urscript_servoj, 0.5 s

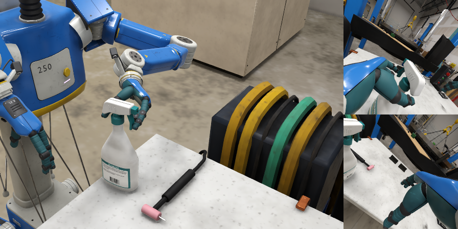R joints 32 93 2 115 -92 87 -146, 491 -367 231, 0 0 -100, 100 0 0, 96, tips 15 -12 123, 21 106 124, 4 106 125. L joints 65 42 -53 123 23 -52 140, 534 -128 215, 13 -96 -26, -99 -13 0, 51, tips 15 -2 125, 14 -94 126, 6 -44 67. Torso joints 547. Camera 1142 -780 849, -47 67 -57, 80 60 5
servoj([0.5606, 1.6230, 0.0369, 2.0104, -1.6070, 1.5130, -2.5424]) # right
rq_move(0) # right
set_thumb([0.015, -0.012, 0.123]) # right
set_index([0.021, 0.106, 0.124]) # right
set_middle([0.004, 0.106, 0.125]) # right
servoj([1.1403, 0.7244, -0.9300, 2.1486, 0.3935, -0.9142, 2.4437]) # left
rq_move(119) # left
set_thumb([0.015, -0.002, 0.125]) # left
set_index([0.014, -0.094, 0.126]) # left
set_middle([0.006, -0.044, 0.067]) # left
set_torso([0.547])

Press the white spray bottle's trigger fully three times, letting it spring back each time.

servoj([0.5650, 1.6230, 0.0340, 2.0116, -1.6070, 1.5144, -2.5405]) # right
servoj([1.1158, 0.7726, -0.9121, 2.1802, 0.4146, -0.8955, 2.4346]) # left
rq_move(62) # left
set_thumb([0.015, 0.013, 0.123]) # left
set_index([0.015, -0.107, 0.123]) # left
set_middle([0.006, -0.044, 0.074]) # left
